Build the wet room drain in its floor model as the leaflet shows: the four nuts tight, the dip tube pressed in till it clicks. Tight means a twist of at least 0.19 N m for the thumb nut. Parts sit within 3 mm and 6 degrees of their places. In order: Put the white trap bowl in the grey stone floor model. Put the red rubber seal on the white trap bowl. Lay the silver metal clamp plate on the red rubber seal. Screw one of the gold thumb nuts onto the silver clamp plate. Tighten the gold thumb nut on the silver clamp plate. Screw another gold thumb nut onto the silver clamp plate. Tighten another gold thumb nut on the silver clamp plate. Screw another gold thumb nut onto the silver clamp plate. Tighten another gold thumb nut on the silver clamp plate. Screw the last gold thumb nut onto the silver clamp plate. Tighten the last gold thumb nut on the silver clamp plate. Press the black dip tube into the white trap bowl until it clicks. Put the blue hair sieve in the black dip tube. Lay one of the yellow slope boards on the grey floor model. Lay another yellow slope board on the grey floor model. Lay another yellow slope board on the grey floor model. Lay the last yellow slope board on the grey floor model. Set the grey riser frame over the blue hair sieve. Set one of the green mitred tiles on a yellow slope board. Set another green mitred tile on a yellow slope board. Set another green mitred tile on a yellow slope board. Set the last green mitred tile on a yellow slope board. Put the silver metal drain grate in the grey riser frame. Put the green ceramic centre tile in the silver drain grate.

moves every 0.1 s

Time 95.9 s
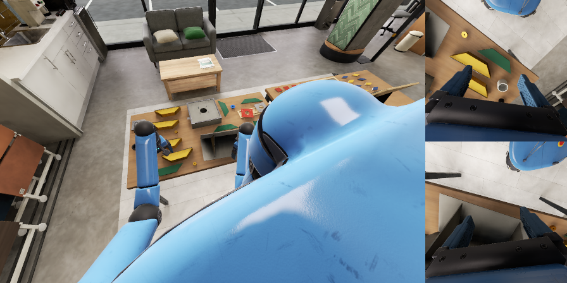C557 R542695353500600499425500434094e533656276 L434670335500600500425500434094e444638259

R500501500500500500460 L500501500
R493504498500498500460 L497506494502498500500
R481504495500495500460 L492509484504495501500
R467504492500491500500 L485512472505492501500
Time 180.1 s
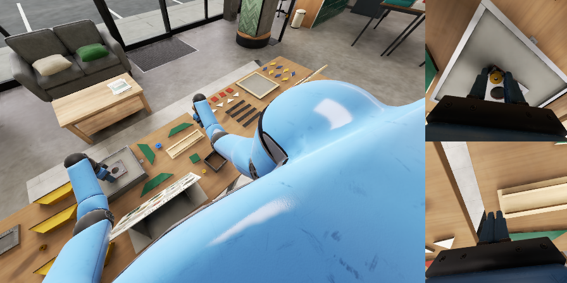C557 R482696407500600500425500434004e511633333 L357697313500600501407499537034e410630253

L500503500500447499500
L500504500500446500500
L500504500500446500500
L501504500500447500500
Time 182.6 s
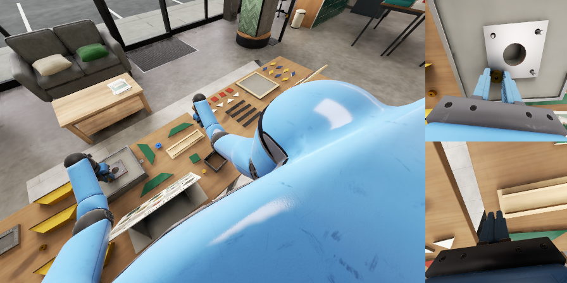C557 R482696407500600500425500434004e511633333 L357697313501600500590499544023e409630253

hold
hold
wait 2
L500504499500523500500
L500504499500546500500
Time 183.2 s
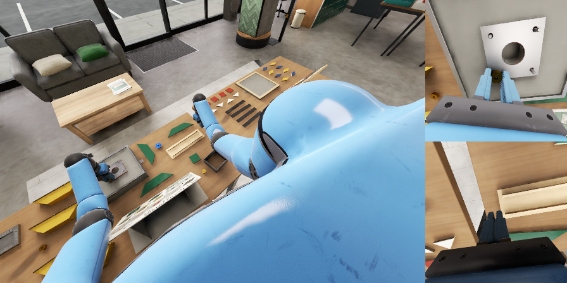C557 R482696407500600500425500434004e511633333 L357697313501600500595499531022e409630253

L500504499500553500500
L500504499500553500500
L500504499500553500500
L500504499500553500500
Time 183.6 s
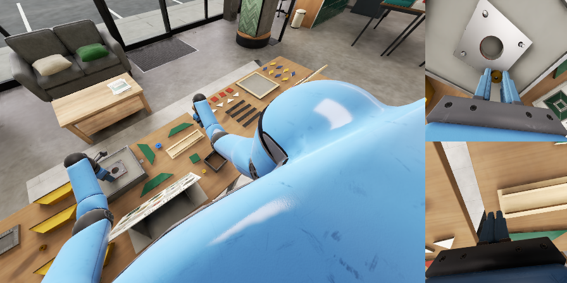C557 R482696407500600500425500434004e511633333 L357697313500600500592499461022e409629253

L500504499500554500500
L501504499501554500500
L501504499501553500500
L501504499500553500500
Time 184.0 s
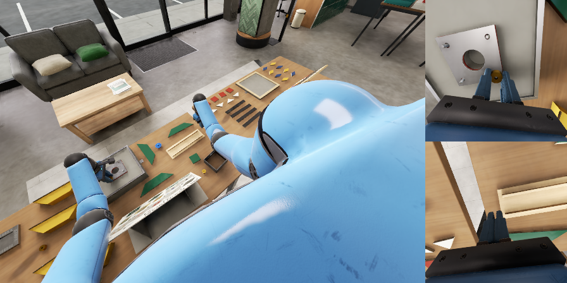C557 R482696407500600500425500434004e511633332 L357697313500600500524500403022e410629253

L501504499500553500500
L501504499500554500500
L501504498500554500500
L501504498500553500500
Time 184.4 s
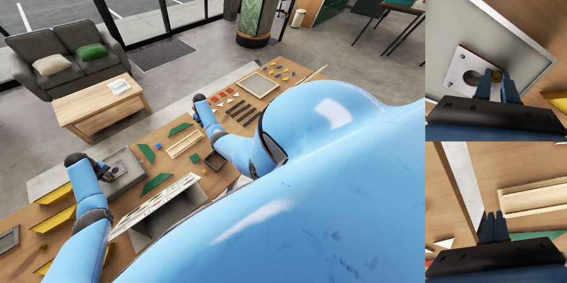C557 R482696407500600500425500434004e511633332 L357697313500600500445500416022e409629253

L501504498500553500500
L501504498500554500500
L500504498500554500500
L500504498500553500500
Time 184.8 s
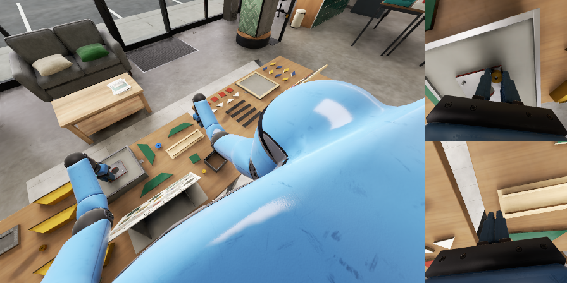C557 R482696407500600500425500434004e511633332 L357697313500600500401500484022e409629254

L500504498500553500500
L500504498500554500500
L500504498500554500500
L500504498500553500500
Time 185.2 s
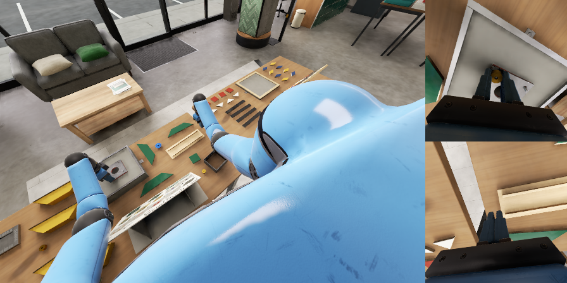C557 R482696407500600500425500434004e511633332 L357697313500600500421500561022e409629254

L499504498500553500500
L499504498500554500500
L499504498500554500500
L499504498501553500500
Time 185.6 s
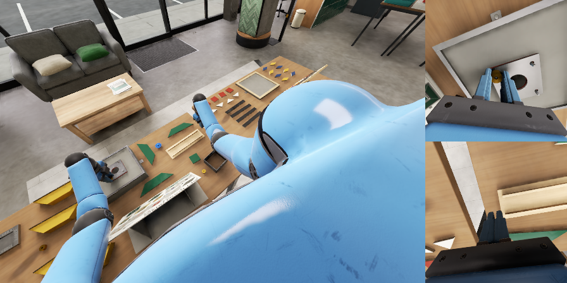C557 R482696407500600500425500434004e511633333 L357697313500600500481500598022e409629254

L499504498501553500500
L499504499500550500515
L499504499500531500512
hold
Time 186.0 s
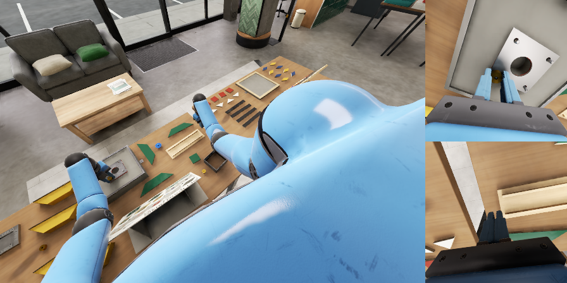C557 R482696407500600500425500434004e511633333 L357697313501600500555500583022e409629254

hold
hold
hold
L501503500500497500500
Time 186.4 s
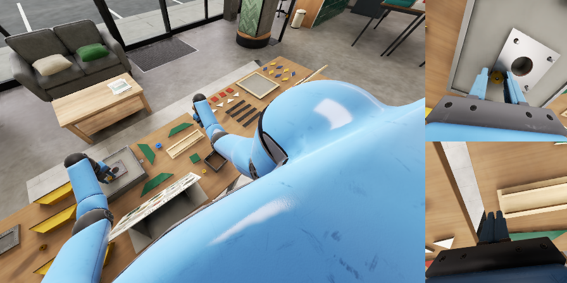C557 R482696407500600500425500434004e511633333 L357697313501600500556500583034e409629254

L501503500500479500500
L500503500500460500500
L500504500500452500500
L500504500500451500500
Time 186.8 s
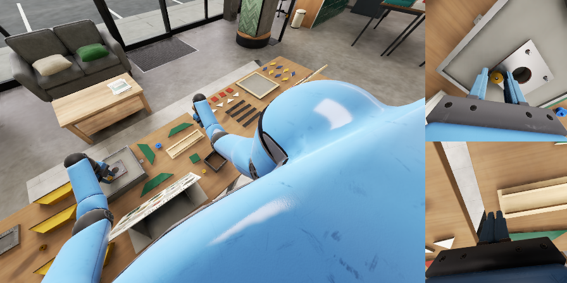C557 R482696407500600500425500434004e511633333 L357697313501600500518500598034e409629254

L500504499500451500500
L500503499500451500500
L500503500500451500500
L500503500500451500500
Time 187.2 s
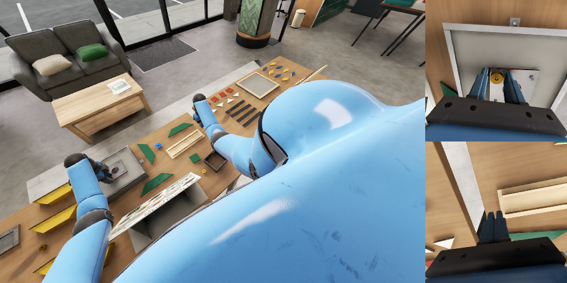C557 R482696407500600500425500434004e511633333 L357697313500600501437500578034e409630253

L500504500500451500500
L501504500500451500500
L501504500500450500500
L500504500500450500500
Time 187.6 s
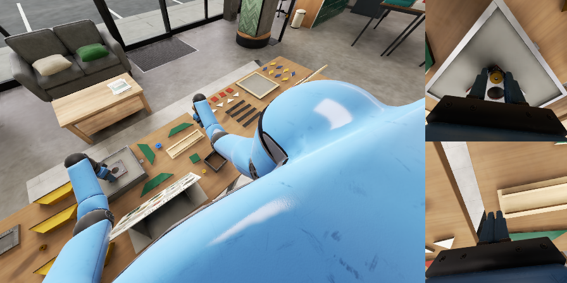C557 R482696407500600500425500434004e511633333 L357697313499600501401499513034e410630253

L500504500500451499500
L500503500500451499500
L500503499500451500500
L500503499500451500500
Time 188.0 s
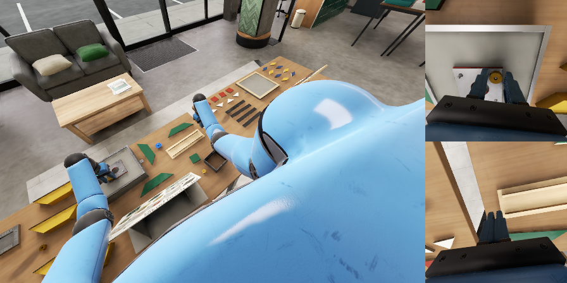C557 R482696407500600500425500434004e511633333 L357697313500600500419500441034e410630253

L500504500500450500500
L500504500500451500500
L501504500500451500500
L500504500500450500500
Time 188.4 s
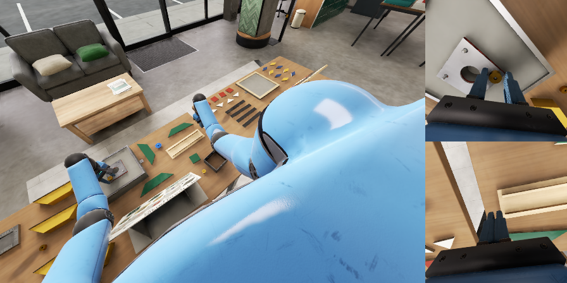C557 R482696407500600500425500434004e511633333 L357697313500600500473500404034e410630253

L500503500500451500500
L500503500500455500500
L500504500500472500500
L500504500500490500500
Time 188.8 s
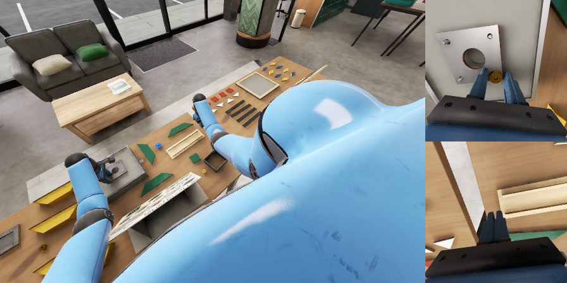C557 R482696407500600500425500434004e511633333 L357697313500600500543500410034e409629254

hold
L500503499500500500466
hold
hold
hold
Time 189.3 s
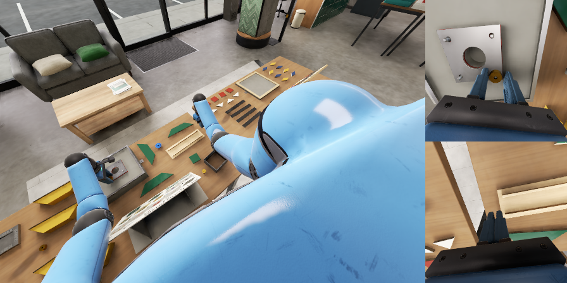C557 R482696407500600500425500434004e511633333 L357697313500600500544500410027e409629254

hold
L501504499
L501504499500504500500
L501504499500521500500
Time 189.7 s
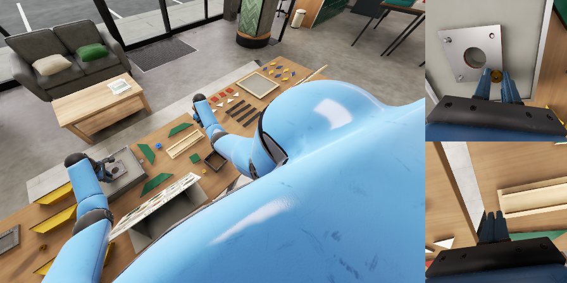C557 R482696407500600500425500434004e511633333 L357697313500600500542500409024e410629253

L501504499500539500500
L501504499500548500500
L501504499500549500500
L501504499500549500500
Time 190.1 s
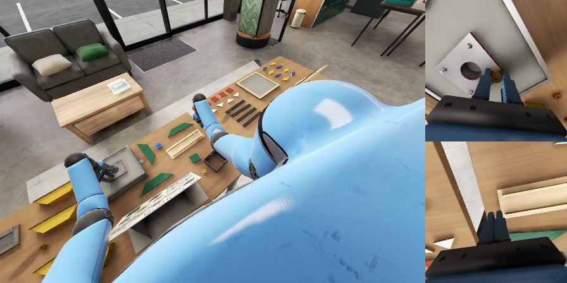C557 R482696407500600500425500434004e511633333 L357697313499600500477500403024e410630253

L501504498500550500500
L501504498500550500500
L501504498499549500500
L501504498499549500500
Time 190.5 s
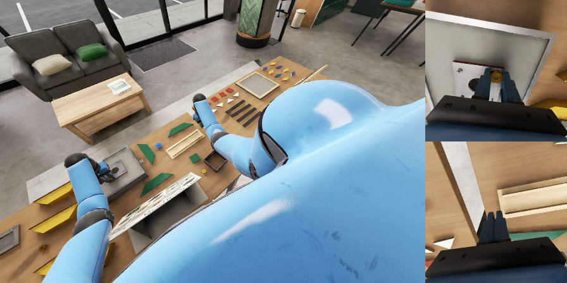C557 R482696407500600500425500434004e511633332 L357697313499600501422500437024e410630253

L501504498499550500500
L500504498499550500500
L500504498500549500500
L500504498500549500500
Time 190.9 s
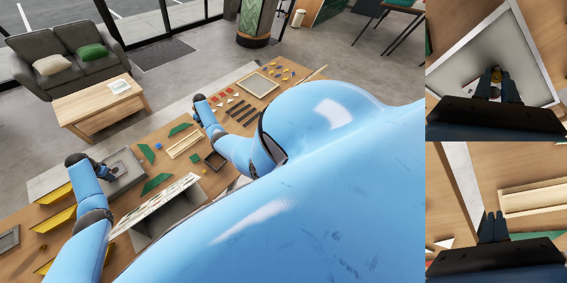C557 R482696407500600500425500434004e511633333 L357697313500600501401500516023e409630253

L500504499500546500500
L500504499499528500500
L500504499500509500500
L500504499500502500500
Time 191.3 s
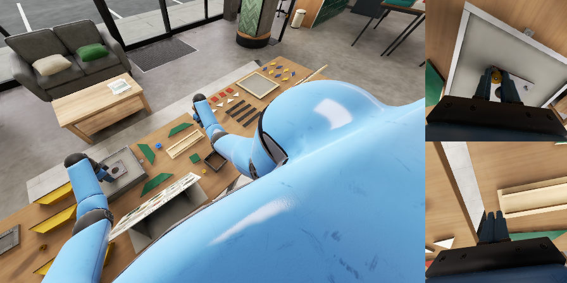C557 R482696407500600500425500434004e511633333 L357697313500600501417500556022e409630253

hold
L500504499500503500500
L500504499500517500500
L500504499500529500500
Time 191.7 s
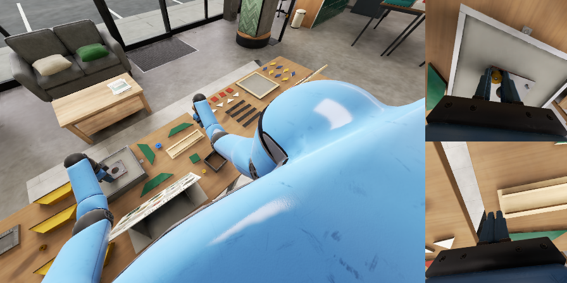C557 R482696407500600500425500434004e511633333 L357697313500600501424500565022e409630253

L500504499500521500500
L501504499500508500500
hold
hold
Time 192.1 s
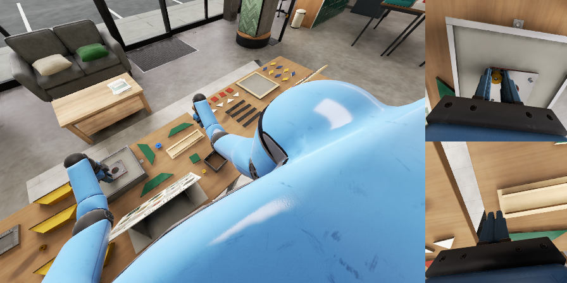C557 R482696407500600500425500434004e511633333 L357697313500600501438499578022e409630253

L501503499500517500500
L501503499500531500500
L501503499500523500500
hold
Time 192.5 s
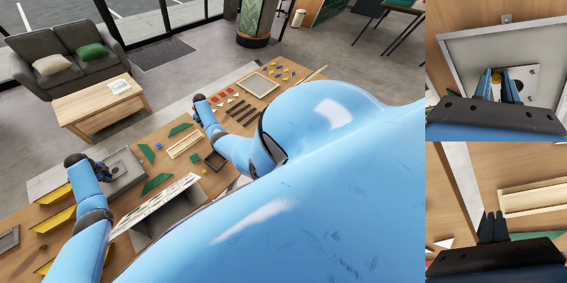C557 R482696407500600500425500434004e511633332 L357697313500600501462499593023e410630253

hold
hold
L502503499499501500517
hold
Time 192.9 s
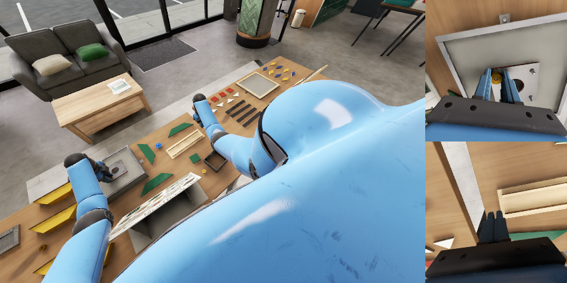C557 R482696407500600500425500434004e511633333 L357697313500600500464500593023e410630253

hold
L501503500
hold
hold
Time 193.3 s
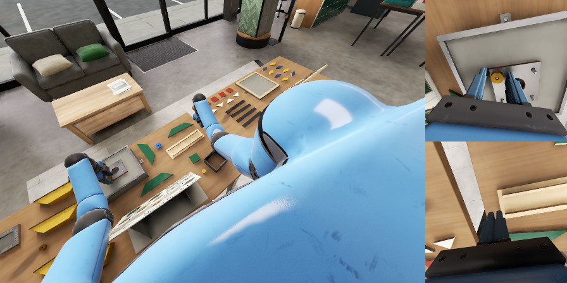C557 R482696407500600500425500434004e511633333 L357697313500600500464500593040e409629254

R500504495500497500539 L500498500
R501505485500492500500 L500486500
R502506473500485500500 L498480497
R503506462500478500500 L495481492500498500500
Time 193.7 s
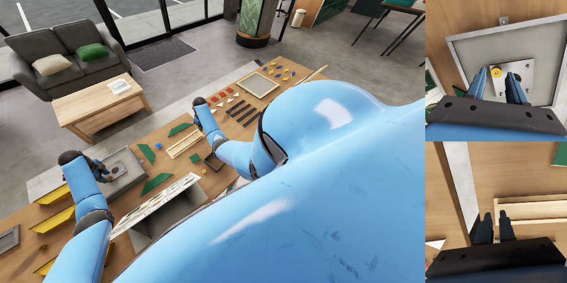C557 R483697399500600500437500422024e512638326 L356690312500600500464500593040e410630253

R504506454500473500500 L489484482500496500500
R504507449500470500500 L480486470500493500500
R503508446499469500500 L473486461500490500500
R503509446499469499500 L469485457500489500500
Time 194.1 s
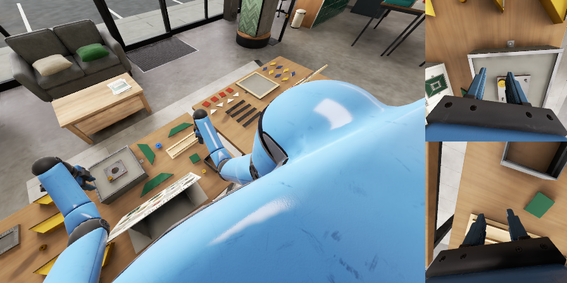C557 R484698376500600500478500402043e518649307 L347681299500600501453499588040e407633247

R504509446500468499500 L468485456500489499500
R504509446499468500500 L468484456500489499500
R504508446499469500500 L470489459499490500500
R503508446499469500500 L474500463499491501500
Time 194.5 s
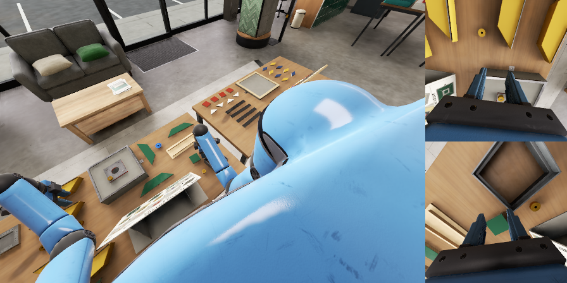C557 R486700355501600501521500402043e526655287 L335674282500600501440500580040e400632239

R503508450499471500500 L481516472500493500500
R503508455499474500500 L488533482500495500500
R503508463500479500500 L494543491
R502508473500484500500 L498545497
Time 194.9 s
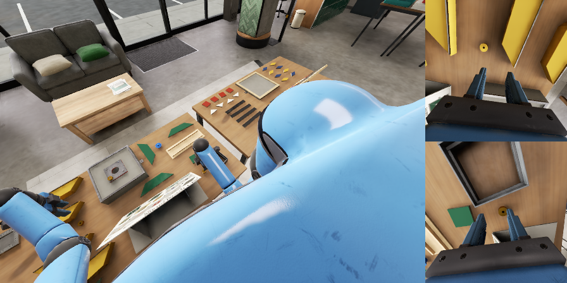C557 R487702334501600501560500420043e536656273 L328688273501600501434500575040e398632235

R501511483499489500500 L500539500
R501515491499495500500 L500528501
R501513496499498500500 L500518501
R500508499
